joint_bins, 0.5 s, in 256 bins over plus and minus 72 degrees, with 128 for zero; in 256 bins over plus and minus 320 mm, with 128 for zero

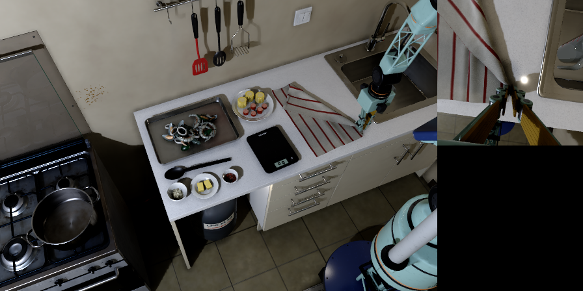R joints 10 39 133 2 9 -12, 577 -95 82, -1 1 -100, 0 -100 -1, 11. Torso joints 230. Base. Camera -175 873 1537, 52 -17 -84, -36 -93 -3

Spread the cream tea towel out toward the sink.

135 128 126 128 130 121 29 128 128 128 128
